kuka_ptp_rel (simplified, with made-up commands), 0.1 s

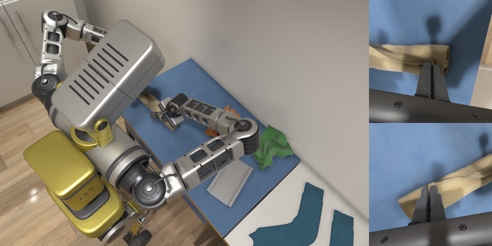R joints 101 19 -118 112 -91 43 -80, 363 28 848, 3 36 -93, 15 92 36, 3. L joints 97 58 -114 108 -75 58 -159, 405 198 847, -4 -35 -94, 35 87 -34, 2. Torso joints 370. Base. Camera -84 -361 1789, 45 28 -85, 67 -73 11

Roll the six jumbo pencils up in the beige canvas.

R: PTP_REL {A1 0.10, A2 -0.12, A3 -0.06, A4 0.03, A5 -0.13, A6 0.11, A7 0.39}
R: GRIP(5.8)
L: PTP_REL {A1 -0.03, A2 0.08, A3 -0.01, A4 -0.01, A5 0.08, A6 -0.02, A7 -0.18}
L: GRIP(0.0)
